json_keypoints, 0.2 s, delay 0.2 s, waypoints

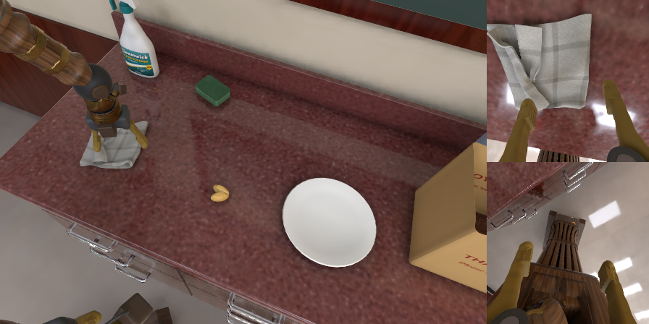R 299 18 1143, 0 -1 -100, 0 -100 1, 100. L 365 503 930, -2 1 -100, 97 -26 -2, 100. Camera 444 -20 1574, 25 47 -85, 92 -39 6
{"right": {"points": [298.9, 19.3, 1263.3, 298.9, 78.5, 1142.9, 298.9, -41.5, 1143.7]}, "left": {"points": [367.2, 501.8, 1049.6, 423.1, 487.6, 928.4, 307.1, 518.5, 930.8]}}

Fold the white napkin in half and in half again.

{"right": {"points": [298.5, 18.7, 1263.1, 298.6, 78.0, 1142.8, 298.6, -42.0, 1143.5]}, "left": {"points": [349.6, 503.2, 1051.0, 400.6, 484.5, 928.3, 287.8, 525.3, 934.0]}}
